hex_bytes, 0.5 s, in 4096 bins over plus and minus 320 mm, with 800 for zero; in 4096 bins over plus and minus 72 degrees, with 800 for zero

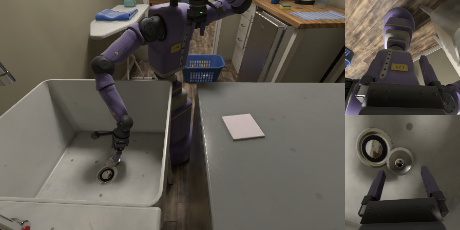R -273 613 418, -42 89 -17, -40 -2 91, 68. L 92 216 718, 0 100 0, -74 0 -67, 68. Camera 665, -2 68 73, 100 2 0

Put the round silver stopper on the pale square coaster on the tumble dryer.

8217D48BC8248187F6000800800800800800800000
